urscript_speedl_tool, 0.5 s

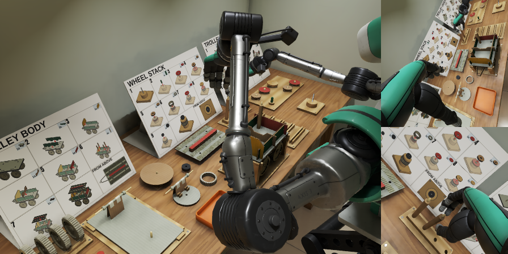R 185 707 1307, -12 99 -1, -95 -11 31, 25, tips 15 27 124, 24 67 125, 6 67 125, -10 40 66, -21 39 59. L 91 399 732, 0 100 0, 13 0 -99, 96, tips 15 12 123, 21 -106 124, 4 -106 125, -13 -107 122, -28 -104 102. Base. Camera 812, 0 55 83, 100 -1 0

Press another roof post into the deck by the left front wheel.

speedl(in_tool([-0.001, -0.002, 0.016, 0.00, 0.00, 0.00]), a=5) # right
rq_move(188) # right
set_thumb([0.000, 0.000, 0.000]) # right
set_index([0.000, 0.000, 0.000]) # right
set_middle([0.000, 0.000, 0.000]) # right
set_ring([0.000, 0.000, 0.000]) # right
set_little([0.000, 0.000, 0.000]) # right
speedl(in_tool([0.000, 0.000, 0.000, 0.00, 0.00, 0.00]), a=5) # left
rq_move(0) # left
set_thumb([0.000, 0.000, 0.000]) # left
set_index([0.000, 0.000, 0.000]) # left
set_middle([0.000, 0.000, 0.000]) # left
set_ring([0.000, 0.000, 0.000]) # left
set_little([0.000, 0.000, 0.000]) # left
set_base([0.000, 0.000, 0.000])
